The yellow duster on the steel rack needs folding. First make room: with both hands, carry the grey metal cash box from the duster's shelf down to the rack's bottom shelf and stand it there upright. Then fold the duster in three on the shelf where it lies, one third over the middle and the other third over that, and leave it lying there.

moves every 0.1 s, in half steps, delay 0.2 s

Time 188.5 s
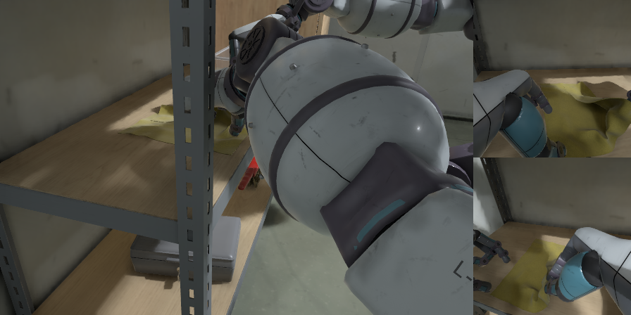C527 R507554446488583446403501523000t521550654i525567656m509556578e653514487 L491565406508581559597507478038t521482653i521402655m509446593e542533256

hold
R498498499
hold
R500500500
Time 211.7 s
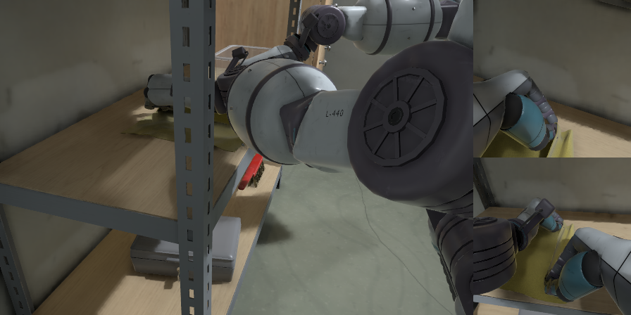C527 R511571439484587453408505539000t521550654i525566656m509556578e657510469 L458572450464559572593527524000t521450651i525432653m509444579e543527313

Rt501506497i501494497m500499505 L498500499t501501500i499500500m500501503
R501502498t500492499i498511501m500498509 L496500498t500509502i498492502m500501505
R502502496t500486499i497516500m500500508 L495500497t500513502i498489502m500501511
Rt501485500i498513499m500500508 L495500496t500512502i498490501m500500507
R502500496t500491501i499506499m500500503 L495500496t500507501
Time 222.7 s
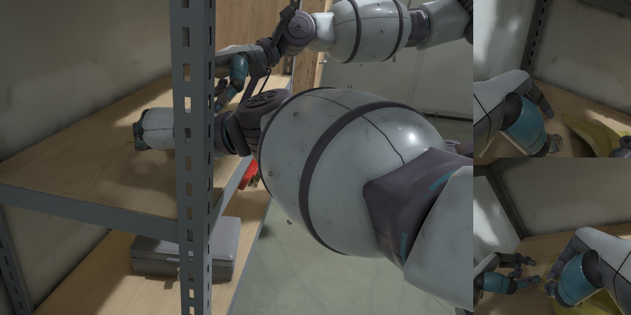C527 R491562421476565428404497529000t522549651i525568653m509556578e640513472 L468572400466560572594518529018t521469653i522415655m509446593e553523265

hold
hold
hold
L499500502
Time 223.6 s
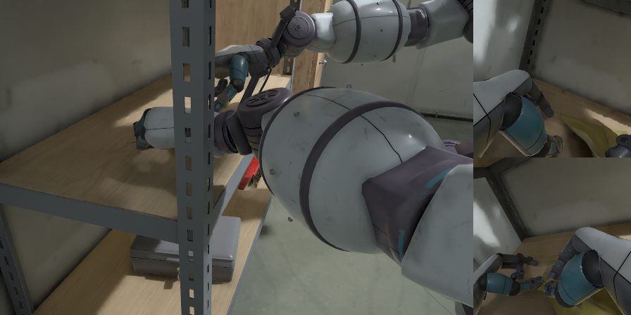C527 R491562420476565427404498529000t522550651i525568653m509556578e641513472 L468572402465560572594518530024t521473653i522411655m509446593e553524267

L502502541505490504500t501500500i500501500
L494502530504492502500
L483502521502494501500t500498500i500502500
L473500509503494504500t500496500i500503500
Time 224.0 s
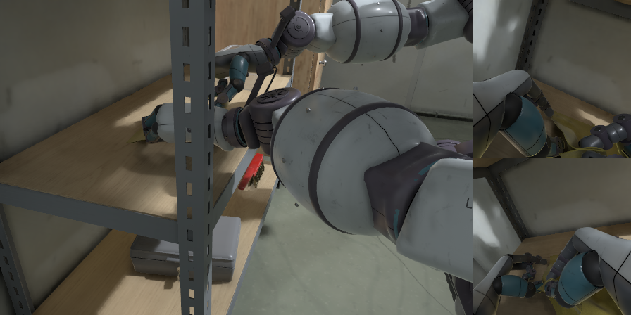C527 R491562420476565427404498529000t522550651i525568653m509556578e640513472 L469573411459557571591520537025t521474653i522411655m509446593e557528279

L470502508503494504500t500499500i500501500
L470502503501494503500i500501500
L469502500502494501500t500496499i501505499m500500499e486500515
L470502499502494501500t500499500i500502500m500499500e485500513
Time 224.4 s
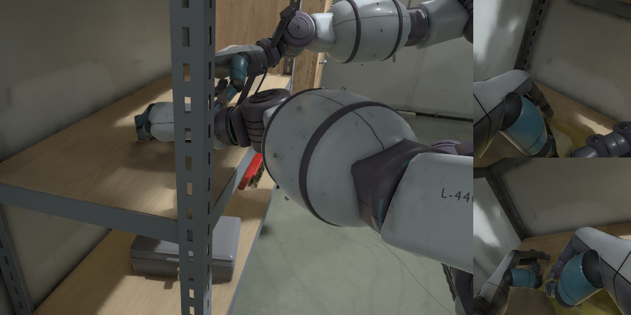C527 R491562421476565427404498529000t522550651i525568653m509556578e640513472 L463573412455555570589521541022t521472653i522412655m509446593e557529283

L470502499501494503500t500496500i500504500e489500514
L471500500501494503500m500500501e492500516
L470500497501494503500t500497500i501504500e492500516
L473502496502494501500t500497500i501504500e493500514
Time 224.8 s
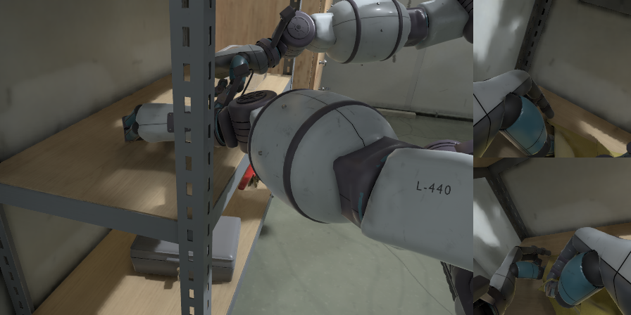C527 R491562421476565427404498529000t522550651i525568653m509556578e640514472 L456573412451553569587522545017t522468653i523416655m509445593e554529286

L475502497502494501500t500496500e493500514
L480502499500494500500i500502500
L487502498500496500500i500503500m500500499
L494500499t500494499i500507499m500500497
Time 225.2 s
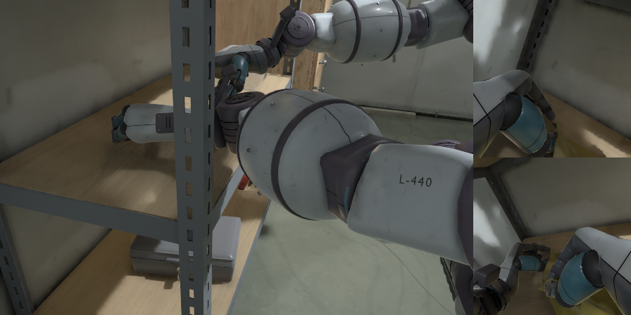C527 R491562420476565427404498529000t522550651i525568653m509556578e640513472 L451573411448552568585522548012t522465653i524420655m509446593e553529288

Lt500499500i499500500m499500500
Lt500497499i500503499m499500500
Lt500494499i501506499m500500497
Lt500495499i501505499
L502500501500500504500t500498500i500501500m501500496
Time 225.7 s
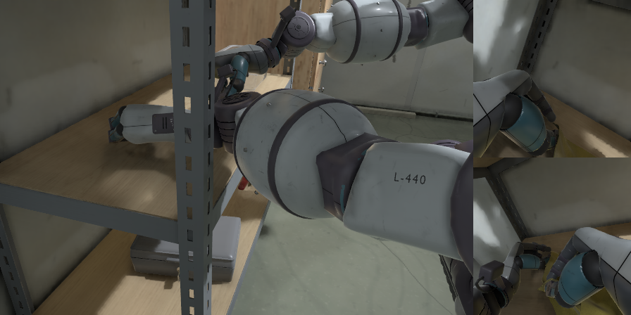C527 R491562420476565427404498529000t522550651i525568653m509556578e640513472 L450573411447552567584522549006t522461652i524424654m508446592e552529290

L501498503500502509500i500499500m500500496
L504500506500504513500t500502501i500498501m500500496
L505500507498504517500t500502501m500500498
L508500511499504515500m500500501
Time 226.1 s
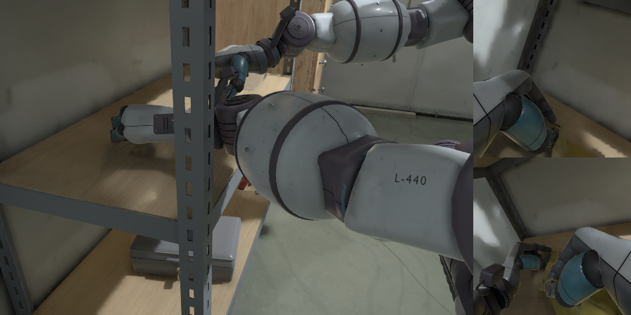C527 R491562421476565427404498529000t522550651i525568653m509556578e640513472 L450573412446550568584525548001t522458652i524427654m509446586e553529290

L506498512501504512500m500500503
L504500511501504507500t500502500i499496500m500500507
L503502508t500504500i499495500m500500507
L503500504501502503500m500500504
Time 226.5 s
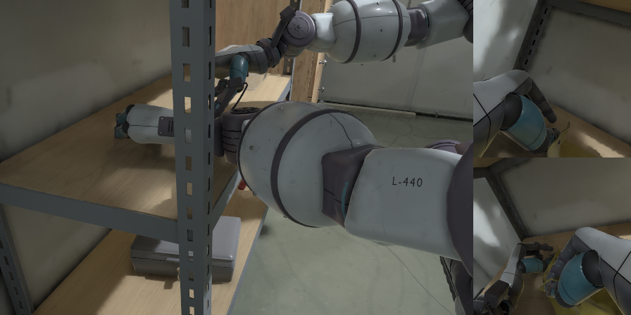C527 R491562421476565427404498529000t522550651i525568653m509556578e640513472 L451573414443545569582534546003t522460653i524426654m509446587e552529291

L502500501
hold
L500500500t500502500i500498500
L499498497497500501500t500503500i499496500
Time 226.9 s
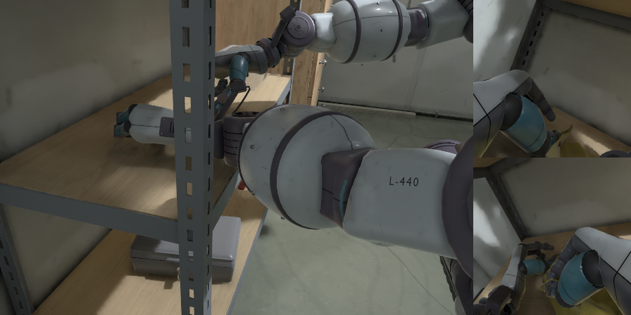C527 R491562421476565427404498529000t522550651i525568653m509556578e640513472 L452573414443544570582535545009t522463653i524421654m509446593e552529291

L498498495494500504500
L498496490488500507500
L500494487480500510500
L499492488476500513500
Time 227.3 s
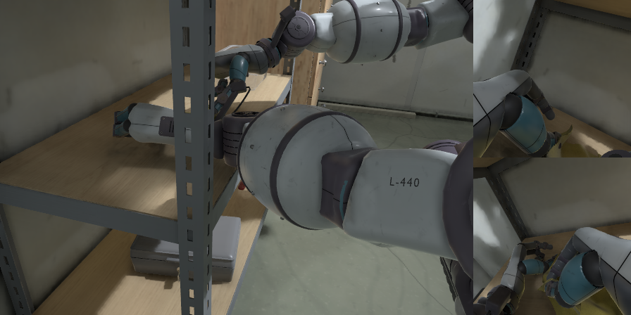C527 R491562420476565427404498529000t522550651i525568653m509556578e640513472 L451572413442545568581539543014t521466653i523418655m509446593e552529290

L499492493474500516500
L501494498473500518500
L502496501472500517500e489498504
L501496503478500514500
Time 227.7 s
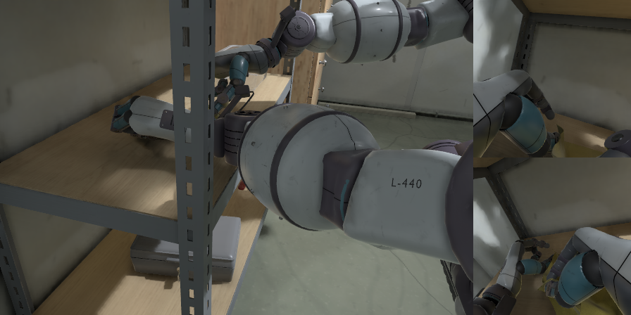C527 R491562421476565427404498529000t522550651i525568653m509556578e640513472 L451571411437551559576555535014t521466653i523418655m509446593e551529289

L499496502484500510500
L502498501490500506500
hold
L500500500
